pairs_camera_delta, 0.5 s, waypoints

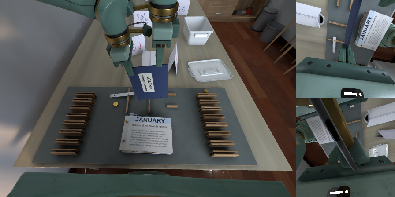R 35 -134 401, 1 55 83, 3 -83 55, 40. L -65 -101 455, 14 55 83, -3 84 -55, 4. Base. Head 2 56. Camera 1343, 0 -56 -83

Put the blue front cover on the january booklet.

R: position x=+4 y=+24 z=+32 rotation rx=+0.0 ry=+0.9 rz=+0.2 | L: position x=+0 y=+0 z=+0 rotation rx=+0.0 ry=+0.1 rz=-0.1 grip=-4 | base forward=+0 left=+0 turn_left=+0.0
